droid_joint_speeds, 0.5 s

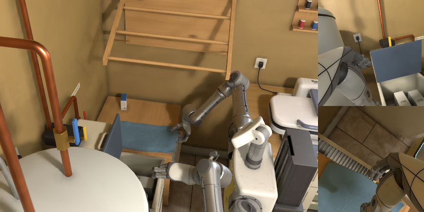R joints 15 106 -60 121 72 -35 -142, 422 -603 45, 73 -3 -69, -68 4 -73, 64, tips 12 10 134, 25 91 136, 7 91 136, -11 92 132. L joints 110 96 -48 134 -83 76 -92, 388 166 555, 34 -40 -85, -94 -12 -32, 104, tips 9 10 133, 25 -112 135, 6 -113 135, -11 -113 131. Torso joints 447. Camera 330 1039 1595, 10 -77 -63, -99 -16 4

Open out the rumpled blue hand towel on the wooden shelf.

[-0.05, 0.00, -0.03, 0.00, -0.11, 0.09, 0.00, 0.38, 0.000, 0.000, 0.000, 0.000, 0.000, 0.000, 0.000, 0.000, 0.000, 0.000, 0.000, 0.000, 0.00, 0.00, 0.00, 0.00, 0.00, 0.00, 0.00, 0.00, 0.000, 0.000, 0.000, 0.000, 0.000, 0.000, 0.000, 0.000, 0.000, 0.000, 0.000, 0.000, 0.000]
